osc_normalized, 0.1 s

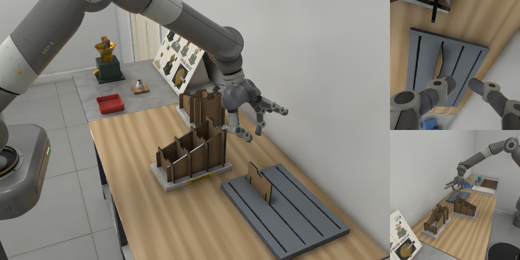R 731 153 183, 27 -17 -95, 85 51 16, 17, tips 0 -10 175, 30 126 155, 0 30 178, -30 126 156. Camera 415 -767 825, 13 83 -55, 99 -16 -1

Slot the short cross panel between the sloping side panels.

[0.029, -0.129, -0.024, -0.092, 0.050, -0.114, 0.77, 0.000, 0.000, 0.000, 0.000, 0.000, 0.000, 0.000, 0.000, 0.000, 0.000, 0.000, 0.000]
